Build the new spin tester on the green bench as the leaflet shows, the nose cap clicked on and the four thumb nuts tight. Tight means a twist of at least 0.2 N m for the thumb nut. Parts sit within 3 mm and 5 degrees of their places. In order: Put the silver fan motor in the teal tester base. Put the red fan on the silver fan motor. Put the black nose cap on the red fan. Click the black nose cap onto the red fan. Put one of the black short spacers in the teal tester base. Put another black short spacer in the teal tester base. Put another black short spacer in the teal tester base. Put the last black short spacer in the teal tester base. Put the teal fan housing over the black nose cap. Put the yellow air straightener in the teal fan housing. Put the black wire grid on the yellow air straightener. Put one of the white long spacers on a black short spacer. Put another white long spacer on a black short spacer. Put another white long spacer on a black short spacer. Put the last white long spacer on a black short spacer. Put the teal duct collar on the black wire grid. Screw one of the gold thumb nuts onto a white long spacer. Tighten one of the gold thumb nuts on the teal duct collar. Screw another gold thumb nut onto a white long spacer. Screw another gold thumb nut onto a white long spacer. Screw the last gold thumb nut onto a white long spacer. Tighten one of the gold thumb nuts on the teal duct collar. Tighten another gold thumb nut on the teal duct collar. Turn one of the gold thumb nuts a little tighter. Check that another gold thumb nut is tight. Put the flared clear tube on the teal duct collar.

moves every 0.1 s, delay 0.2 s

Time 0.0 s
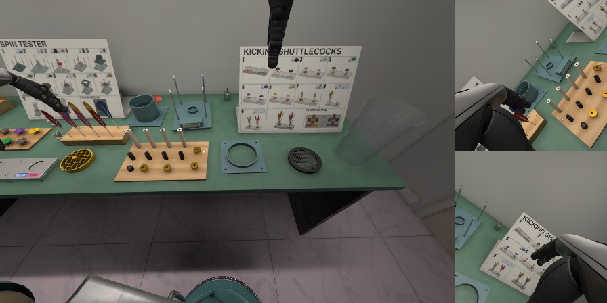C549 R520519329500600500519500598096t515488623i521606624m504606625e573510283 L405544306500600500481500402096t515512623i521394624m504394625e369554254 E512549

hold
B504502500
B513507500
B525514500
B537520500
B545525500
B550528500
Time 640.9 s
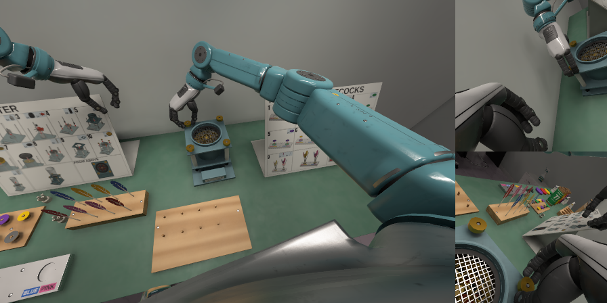C553 R462592354500600500409500460022t515527625i521565625m504564625e538544322 L410568344500600500444500417019t515470625i521436626m504436625e391548261 E481553

Ri500496500m500501500
Rt500503500i501500500m500498500
Rt501508499i500497499m500496499
Rt501509498i500496498
Rt501509498i499495498m500496498
Rt501510497i499494498m500495498
R500500500500501500500i500493498
R500501500500505499500t500510497i500493498e505497501
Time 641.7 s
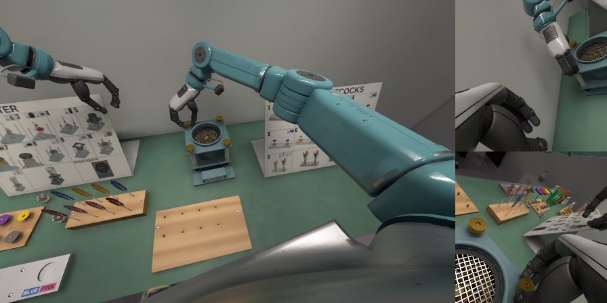C553 R462592354500600500409500460018t515528624i521561625m504561626e538544322 L410568344500600500444500417019t515470625i521436626m504436625e391548261 E481553

R499501501500510499500m501495498
R499500501500515500500i499494498
R499501500500519501500
R500501500500524500500t501513497m500495498
R500500500500527500500t501514497i500493498m500494498
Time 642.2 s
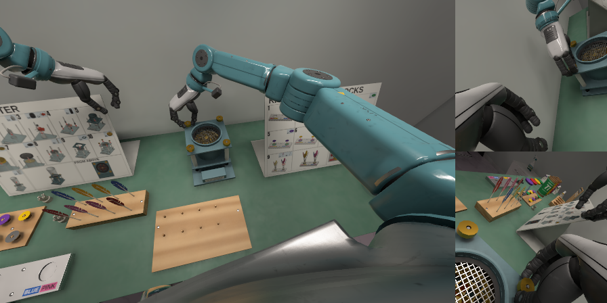C553 R462592354500600500403501476018t515528624i521560625m504561625e542544323 L410568345500600500444500417019t515470625i521436626m504436625e391548261 E481553

R500500500500529500500t502515496i500492497e519489503
R499501500500529501500
R499501500500529501500
R500501500500529500500m500493497
R500501500500529500500
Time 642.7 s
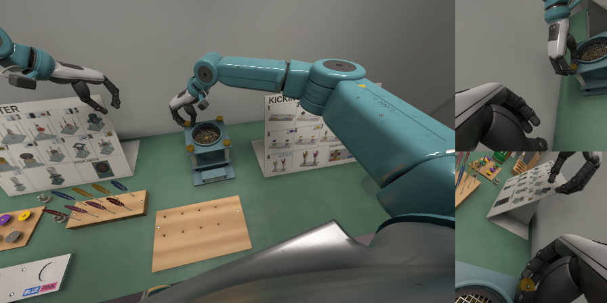C553 R462593354500600501403500525017t515528624i522559624m504561626e552541325 L410568345500600500444500417019t515470625i521436626m504436625e391548261 E481553

R500501500499529500500
R500501500499530500500e491493500
R499501500500530500500
R500501500500530500500
R500501500500529500500
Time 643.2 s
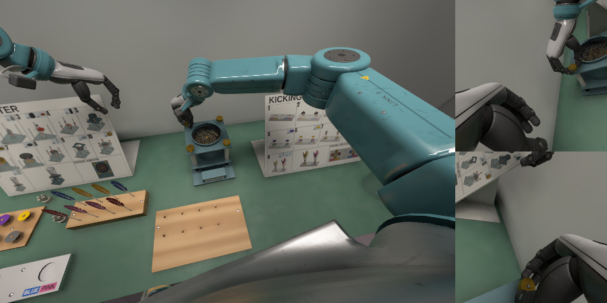C553 R462592354500600501429500571016t515529624i522559625m504561625e551536325 L410568344500600500444500417019t515470625i521436626m504436625e391548261 E481553

R500501500500529500500
R500501500499530500500e477498495
R500501499499530500500
R500500499500529500500
R499500499500529500500
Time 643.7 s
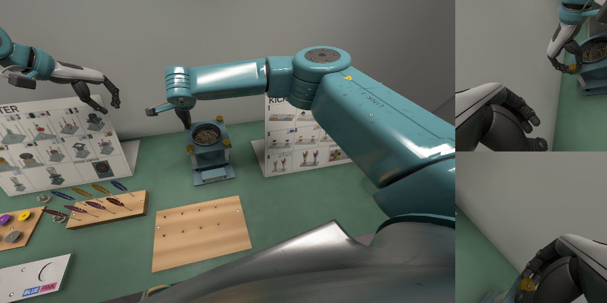C553 R462593355500600500475500597016t515529624i522559625m504561625e542536324 L410568345500600500444500417019t515470625i521436626m504436625e391549261 E481553

R499500499500529500500
R499500499500529500500e471501489
R499500499499529500500
R500500499499529500500
R499501498499528500500
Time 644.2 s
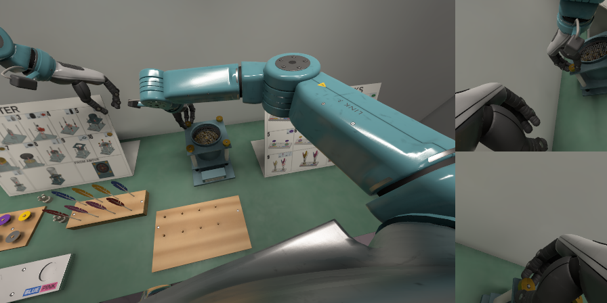C553 R462593355500600501527499596016t515529624i522559625m503561625e528537319 L410569345500600500444500417019t515470625i521436626m504436625e391548261 E481553

R499501498500524500500
R499500498500519500500
R499501498499514500500
R499501498499509500500
R499501498499505500500
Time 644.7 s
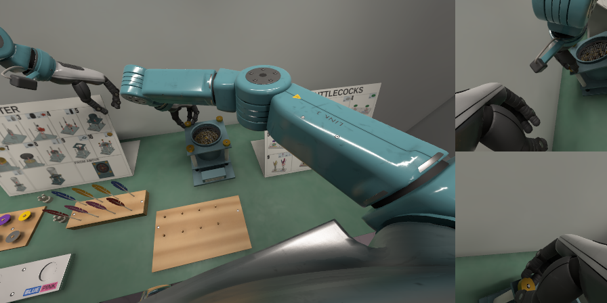C553 R462593355500600501565499576016t515529624i522560625m503561626e515539312 L410569345500600500444500417019t515470625i521436626m504436625e391548261 E481553

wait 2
Rt501511497i499494498m501493497
Rt500505499i500497499m500497499
Rt500499500i500501500m500501500
Rt500499500i500501500
Rt500498500i500501500m500501500
Rt500498500i500501500m500502500
Rt500495500i500504500m500504500
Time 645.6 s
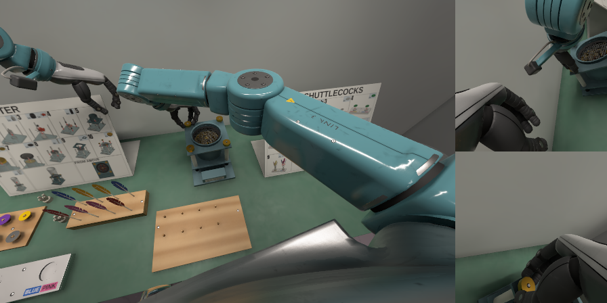C553 R462593355500600500570500572020t515528624i522562625m503564626e511539309 L410569345500600500444500417019t515470625i521436626m504436625e391548261 E481553

R499500499t500497500i500507500m500507499
Ri499507500
Ri499504500m501502499
Rm501500500
hold
hold
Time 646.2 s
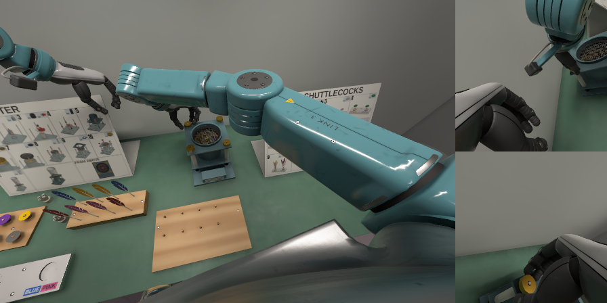C553 R461593354500600500570500572031t515524624i521570625m504571625e511539309 L410569345500600500444500417019t515470625i521436626m504436625e391548261 E481553

R500498500500497500500
R500497500500493500500
R500496500500488500500
R501497501500482500500e521493515
R500498500500471500500
R500499499500461500500
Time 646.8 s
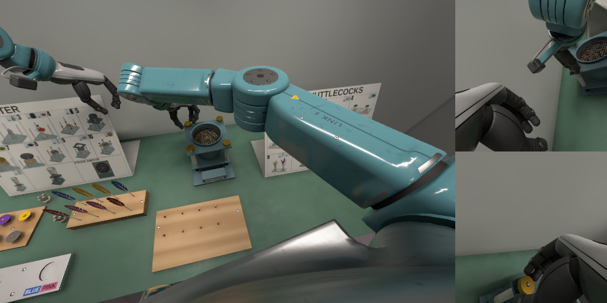C553 R461592354500600500563500578031t515524624i521570625m504570625e515539312 L410569345500600500444500417019t515470625i521436626m504436625e391548261 E481553

R500500499500456500500
R501500499499455500500e543494516
R500500499499455500500
R500500499499455500500
R500500500499455500500e536501507
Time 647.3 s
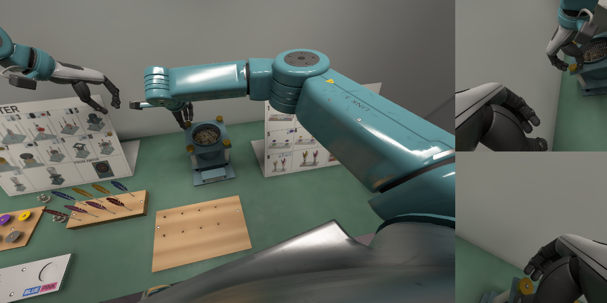C553 R462591354501600501499499600031t515524624i521570625m504570625e534535321 L410568345500600500444500417019t515470625i521436626m504436625e391548261 E481553

R501500500499455501500
R501500500499455501500
R501500500500456501500
R500500501500457500500
R500499501500459500500
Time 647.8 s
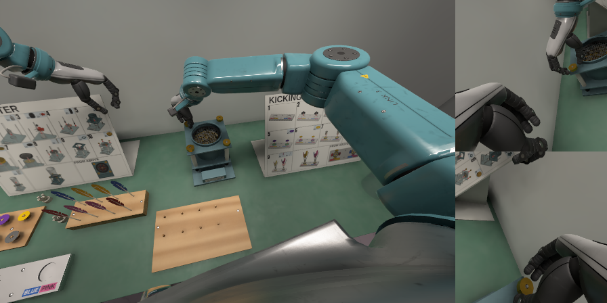C553 R462591354501600500426501567031t515524624i521570625m504570625e552536325 L410568344500600500444500417019t515470625i521436626m504436625e391548261 E481553

R500500501499458500500
R500500500499458500500
R500501500500464500500
R500502500500473500500
R501503500500481500500
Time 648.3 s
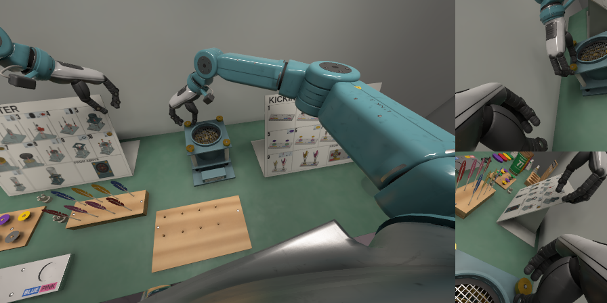C553 R462591354501600500400501497031t515524624i521570625m504570625e549542324 L410568344500600500444500417019t515470625i521436626m504436625e391548261 E481553

R501502500500485500500
R501502500501489500500
R500503500501493500500
hold
R500501501500499500500
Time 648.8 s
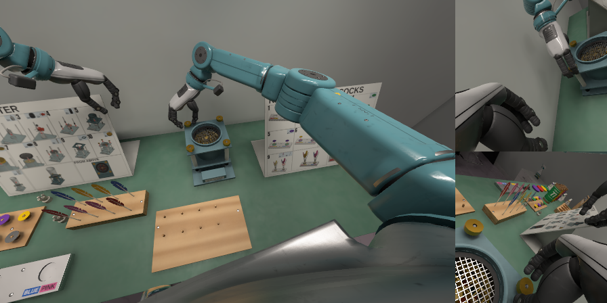C553 R462592354500600500407500462031t515524624i521570625m504570625e539544322 L410568344500600500444500417019t515470625i521436626m504436625e391548261 E481553

hold
R500500500
hold
Rt500503500i500497500m500497500
Rt500504500i500496500m500495500
hold
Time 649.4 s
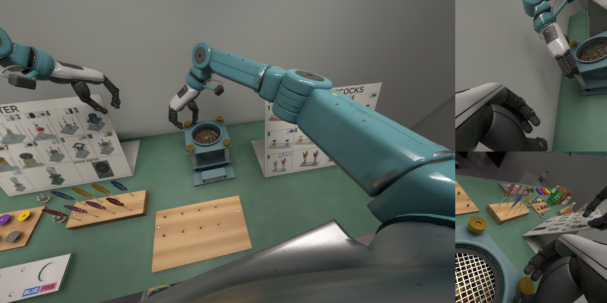C553 R462593354500600501409500459031t515524624i521570625m504570625e538544322 L410568344500600500444500417019t515470625i521436626m504436625e391548261 E481553

Rt500503500i500496500m500495500
Rt500498500i500496500m500495500
Ri500496500m500495500
Ri500496500m500495500
Ri500496500m500501500
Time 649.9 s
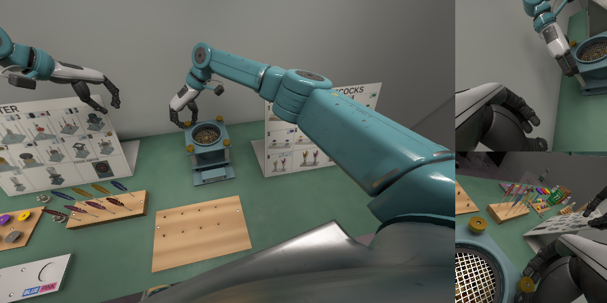C553 R462593354500600501409500459022t515527624i521564625m504563625e538544322 L410568344500600500444500417019t515470625i521436626m504436625e391548261 E481553

Rt501502500i500499500m500499500
Rt501507499i500497499m500498499
Rt501508499m500497499
Ri500496498
Rt501508498i500495498m500496498
Rt501509498i500494498
R500500500500503500500
R500500500500507500500t501509498i499492498m500495499e509497502
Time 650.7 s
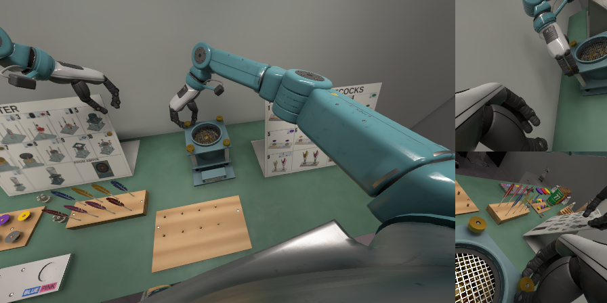C553 R462593354500600501409500459019t515528624i521562625m504561625e538544322 L410568344500600500444500417019t515470625i521436626m504436625e391548261 E481553

R500500500500512500500t501510498i499493498
R499500500500516500500
R499501500500521500500t501512497i500492498m500495498
R500501500500526500500
R500501499500528501500t502511497i499494498m500496498
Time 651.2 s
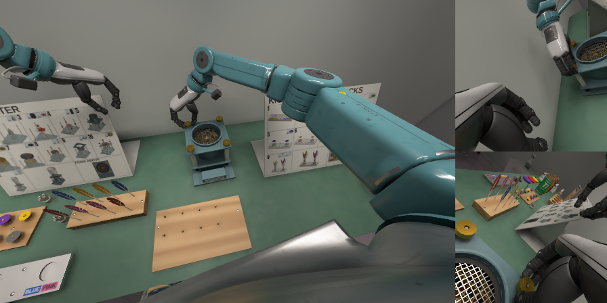C553 R462593354500600501402501478018t515527624i521561625m504560626e543544323 L410569345500600500444500417019t515470625i521436626m504436625e391548261 E481553

R500501499500529501500t502512497i499493498e518487504
R500501500499529500500t503514496i499491497m501495498
R499501500499529500500t503515496m501494498
R499500499500529500500
R499500499500529500500
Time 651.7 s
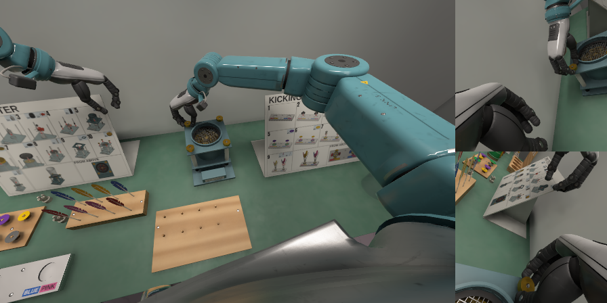C553 R462593354500600500404500529018t514528624i521561625m504560625e553539325 L410568344500600500444500417019t515470625i521436626m504436625e391548261 E481553

R499501499500529500500
R499501499500530500500
R499500499500530500500
R499500499500529500500e482496498
R499500499500529500500
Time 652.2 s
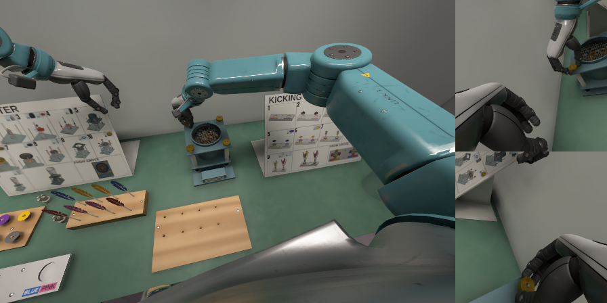C553 R462593354500600501432500574018t514528624i521561625m504561626e551535325 L410568344500600500444500417019t515470625i521436626m504436625e391548261 E481553

R499500499500529500500
R498500499500530500500
R498500499500530499500e472499494
R498500499499529499500
R498500499499529500500
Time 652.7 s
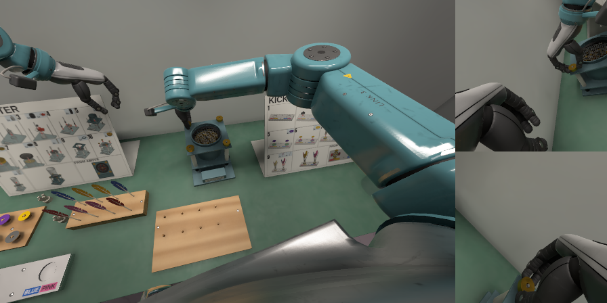C553 R462593355500600501479499598018t514528624i521561625m504561626e541534323 L410568345500600500444500417019t515470625i521436626m504436625e391548261 E481553

R499500499500530500500
R499500499500530500500
R498500499500529500500
R498500499500529500500
R498500499499526499500
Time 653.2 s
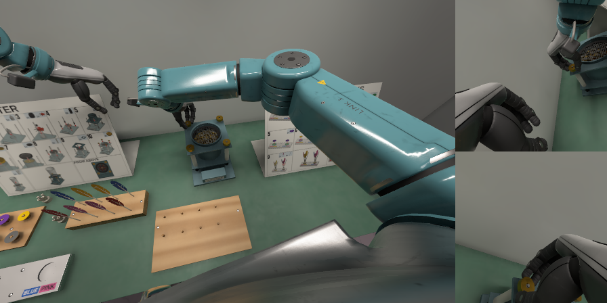C553 R462592355500600501531499595018t514528624i521561625m504561626e527535319 L410568344500600500444500417019t515470625i521436626m504436625e391548261 E481553

R498500499499522500500t505514496m500493497
R498501499500517500500
R498501498500513500500
R498500498499508500500
R498500499499503500500
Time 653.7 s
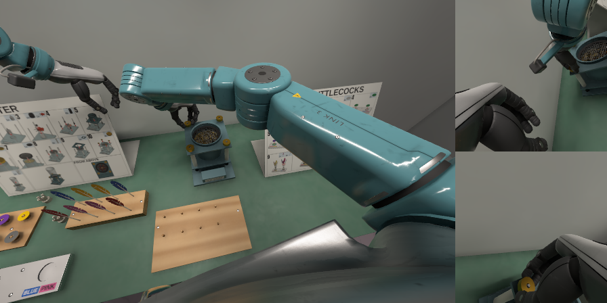C553 R462592355500600501566499575018t514528624i521561625m503560626e514538312 L410568344500600500444500417019t515470625i521436626m504436625e391548261 E481553

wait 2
Rt502509498i500493498m501496498
Rt501502500i500498500m500499500
Rt500499500i500501500m500501500
Rt500499500i500501500m500501500
Rt500498500i500502500m500502500
Rt500497500i500502500m500502500
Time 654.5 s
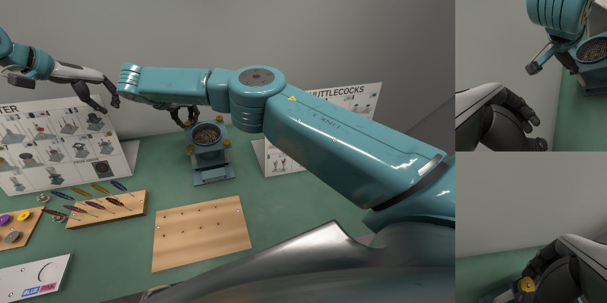C553 R462592355500600501569499572021t514527624i521563626m503562626e512538310 L410568344500600500444500417019t515470625i521436626m504436625e391548261 E481553

Rt500495500i500506499m500507499
Rt501497500m501508499
Rt501500500i500504500m501506499
Rt501501500m501501500
Rm500499500
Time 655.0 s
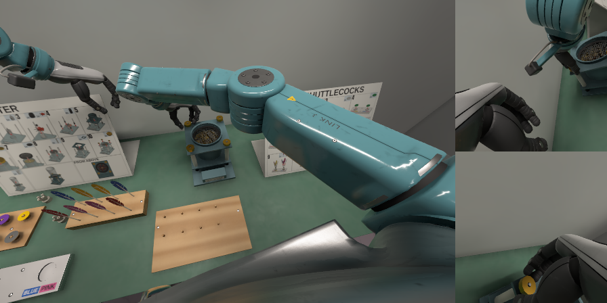C553 R462592354500600500569500572032t515523624i521569625m504570625e512538309 L410568344500600500444500417019t515470625i521436626m504436625e391548261 E481553

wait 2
R500499499500497500500
R500497499500494500500
R500496500500488500500
R500496500500482500500
R500498500500471500500
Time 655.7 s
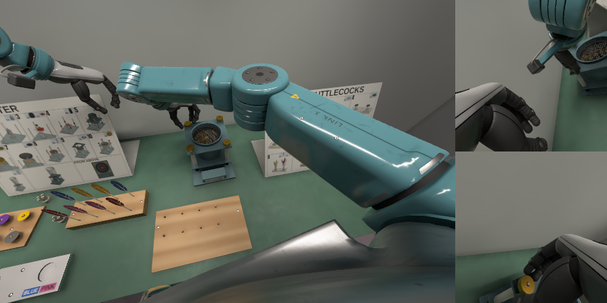C553 R462592354500600500565500576031t515524624i521570625m504570625e513538311 L410568344500600500444500417019t515470625i521436626m504436625e391548261 E481553

R500499500500461500500
R500500500500456500500
R500500499499455500500
R500500499499455500500e541496512
R501500499499455500500
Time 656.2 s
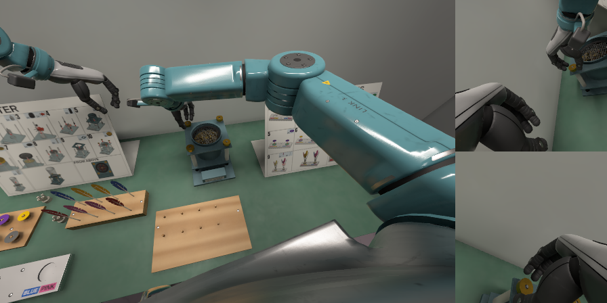C553 R461591354500600501507499600031t515524624i521570625m504570625e530536320 L410568344500600500444500417019t515470625i521436626m504436625e391548261 E481553

R501500500500456500500
R501501500499456500500
R500500500499455500500e524502502
R501500500499455501500
R501500501499457501500
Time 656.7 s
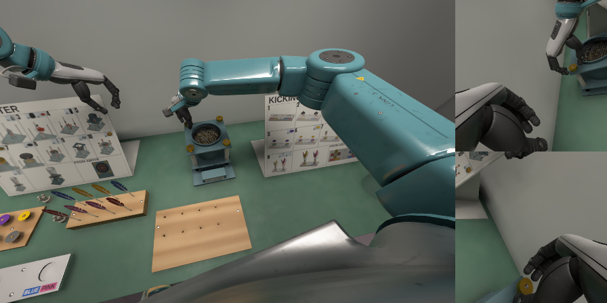C553 R462591354501600501432501573031t515524624i521570625m504570625e549537325 L410568344500600500444500417019t515470625i521436626m504436625e391548261 E481553

R501500501499459500500
R500500501500458500500
R500501500500458500500
R501501500500464500500
R500502500500473500500
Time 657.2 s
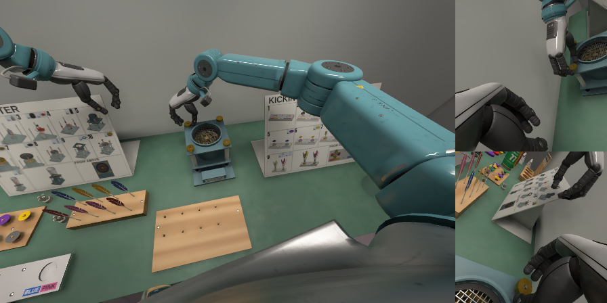C553 R462591354501600501400501504031t515524624i521570625m504570625e551541325 L410568345500600500444500417019t515470625i521436626m504436625e391548261 E481553

R500502500500481500500
R500502500500485500500
R501503500500489500500
R500503500500493500500
hold
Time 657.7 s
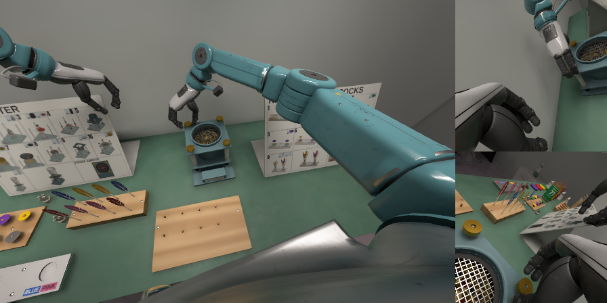C553 R462592354500600500407500463031t515524624i521570625m504570625e540544322 L410568345500600500444500417019t515470625i521436626m504436625e391548261 E481553

hold
Ri500499500m500499500
Rt500504500i500495500m500495500
hold
Ri500495500m500495500
Rt500498500i500495500m500495500
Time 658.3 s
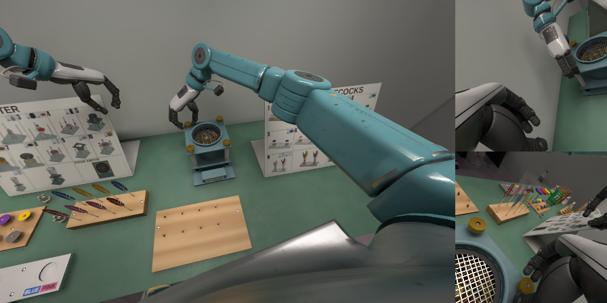C553 R462593354500600500409500460027t515526624i521567625m504567625e537545322 L410568345500600500444500417019t515470625i521436626m504436625e391548261 E481553

R500500500i500495500m500495500
Ri500495500m500495500
Ri500494500m500499500
Rt500502500i500498499m500499499
Rt501508499i499495498m500498499
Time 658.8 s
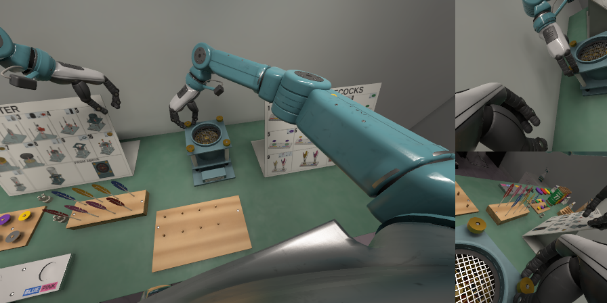C553 R462593354500600500409500460021t515525624i521561626m504561626e537545322 L410568345500600500444500417019t515470625i521436626m504436625e391548261 E481553

Rt501514497i499492496m500495498
Rt501515496i499490496
Rt501514496i499489496m501493497
Rm501493498
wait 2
R500500501501504500500
R500501501501508500500
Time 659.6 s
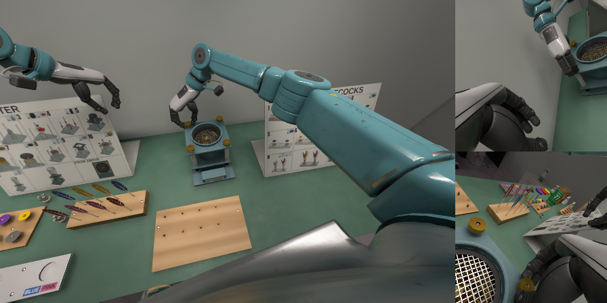C553 R462593354500600500409500460017t516528624i521559625m504560626e537545322 L410568345500600500444500417019t515470625i521436626m504436625e391548261 E481553

R500501501500513500500e517498504
R500501501500518500500
R500501501500523500500
R500500501500527500500
R500500500500529501500
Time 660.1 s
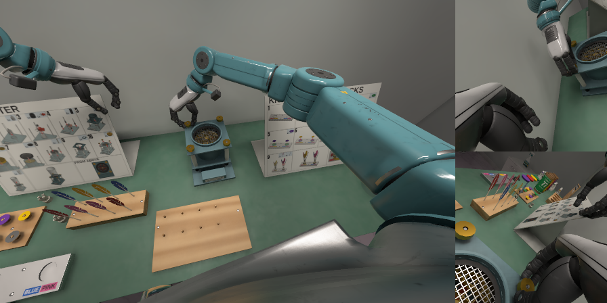C553 R462593354500600501402501480017t516528624i521559625m504560625e544544323 L410568345500600500444500417019t515470625i521436626m504436625e391548261 E481553

R500501500500530501500
R500501500499529500500
R500501500499529500500e505485501
R500501500500529500500
R501501500500529500500
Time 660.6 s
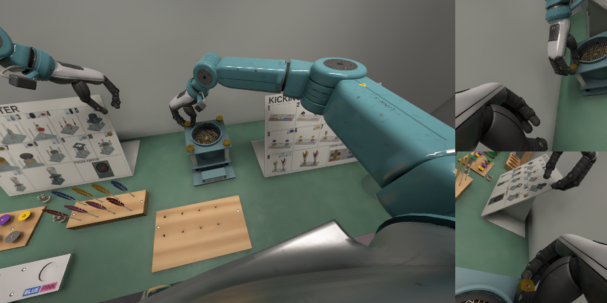C553 R462593354501600500405500532017t515528624i521559625m504560626e553540325 L410568345500600500444500417019t515470625i521436626m504436625e391548261 E481553

R500501500500530500500
R500501499500530500500
R500501499500529500500t500514496i500491497
R500501499500529500500
R500501499500529500500
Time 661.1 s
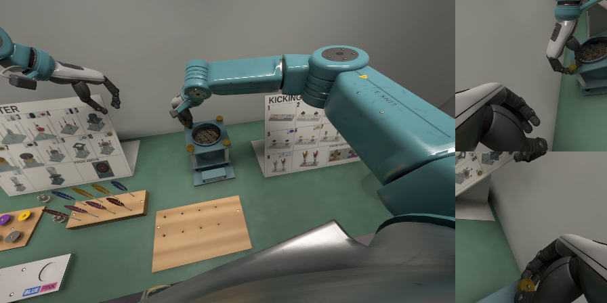C553 R462593354500600500435500576017t515528624i521559625m504561626e550536325 L410568345500600500444500417019t515470625i521436626m504436625e391548261 E481553

R500501499500530500500t502513497m500492496e477497496
R500501499500530499500
R500501499500529499500
R500501498500529500500
R500501498499529500500
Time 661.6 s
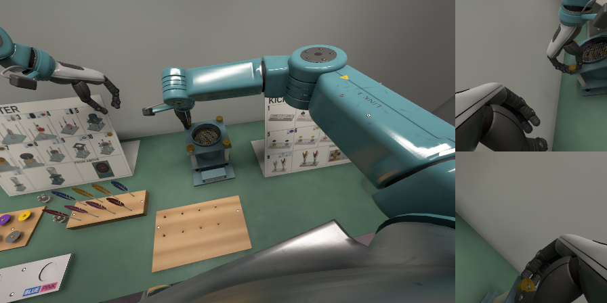C553 R462593355500600501482499598016t515528624i522558625m504561625e540535323 L410568345500600500444500417019t515470625i521436626m504436625e391548261 E481553

R500501498499529500500
R499500498500529499500e470501488
R499500498500529499500
R499500498500529500500
R499501498500525500500
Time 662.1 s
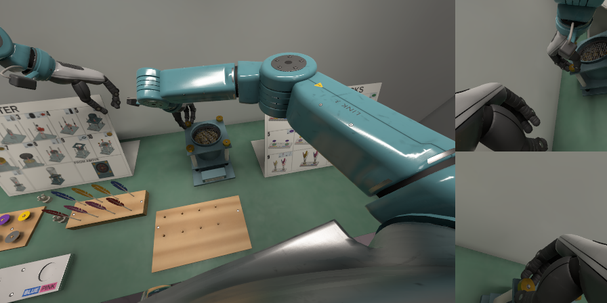C553 R462593355500600501534499594016t515528624i522559625m504561625e526536318 L410568344500600500444500417019t515470625i521436626m504436625e391548261 E481553

R499501498499521500500
R499501498499516500500
R498501497500511500500
R498501497500506500500
hold
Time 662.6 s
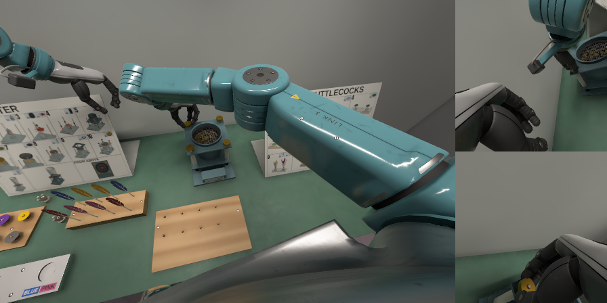C553 R462593355500600501567500574016t515528624i522558625m504561625e514538311 L410568344500600500444500417019t515470625i521436626m504436625e391548261 E481553

hold
Rt502510497i499494498m500493497
Rt501503499i500498499m500498499
Rt500499500i500501500m500501500
Rt500499500i500501500m500501500
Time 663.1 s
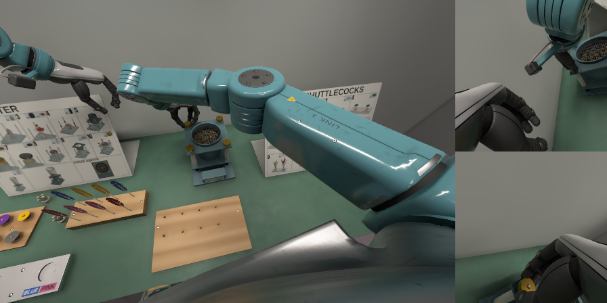C553 R462593355500600501570499572017t515528624i521559625m504561625e512539309 L410568344500600500444500417019t515470625i521436626m504436625e391548261 E481553

Rt500498500i500501500m500501500
Rt500497500i500501500m500502500
Rt500494500i500506499m500506499
Rt500497500i500509499m501507499
Rt500499501i499509500
Ri499504500m500501500
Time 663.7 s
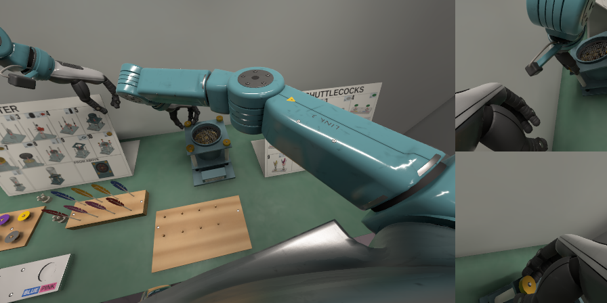C553 R462593354500600501570500572028t515523624i522565625m504568625e512539309 L410568344500600500444500417019t515470625i521436626m504436625e391548261 E481553

Ri500500501
hold
hold
Ri500499500
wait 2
R500498500500497500500
R501496500500493500500
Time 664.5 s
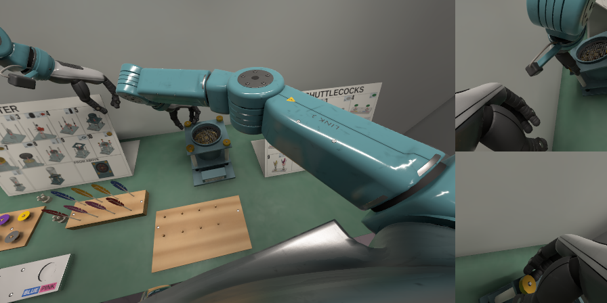C553 R462593354500600500570500572032t515523625i521570626m504570625e512539309 L410568344500600500444500417019t515470625i521436626m504436625e391548261 E481553

R501496500500488500500
R500497500500482500500e520492513
R499498500500471500500
R500499499499461500500
R501500499499456500500
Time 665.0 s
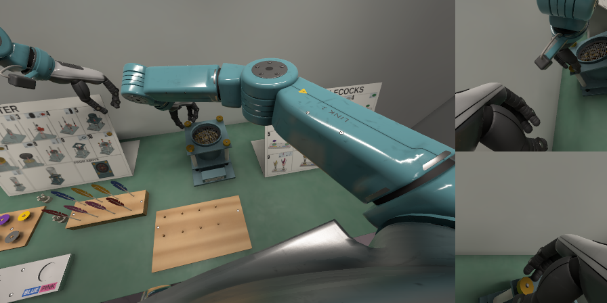C553 R462591354500600501552499586032t515523625i521570626m504570625e518537314 L410568344500600500444500417019t515470625i521436626m504436625e391548261 E481553

R501500499500455500500e543495516
R500500499500455500500
R500500499499456500500
R500500500499456500500e534500507
R500500500499455500500
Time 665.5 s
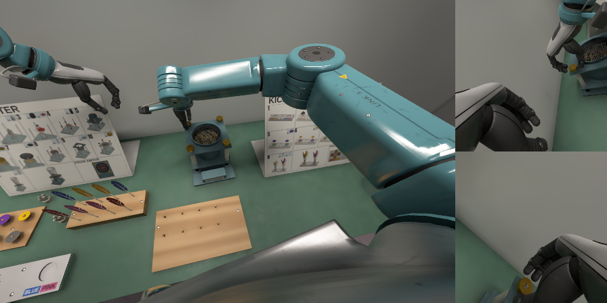C553 R462591354501600501474499597032t515523625i521570626m504570625e539534323 L410568345500600500444500417019t515470625i521436626m504436625e391548261 E481553

R500500500499455500500
R501500500499455501500
R501500501500457501500
R501500502500459501500
R500500501499459500500
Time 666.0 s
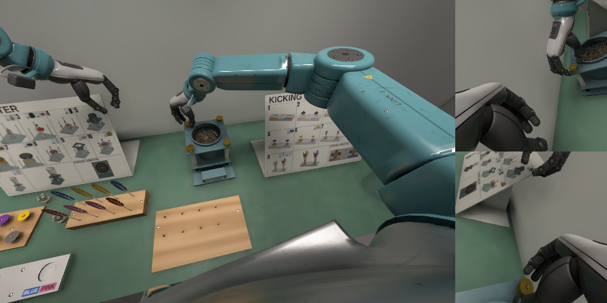C553 R462591353501600501412500547031t515524625i521570626m504570625e553536325 L410568344500600500444500417019t515470625i521436626m504436625e391548261 E481553

R500500500499458500500
R500501500500463500500
R501502500501472500500
R501503500501481500500
R500503500500486500500
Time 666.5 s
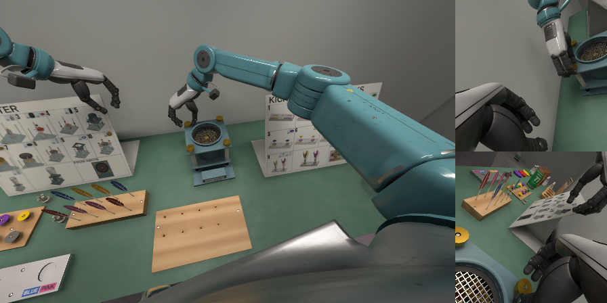C553 R462591354500600500402500480031t515524625i521570626m504570625e546543324 L410568344500600500444500417019t515470625i521436626m504436625e391548261 E481553

R500503500500490500500
R500502500500493499500
R501501500500496499500
hold
hold
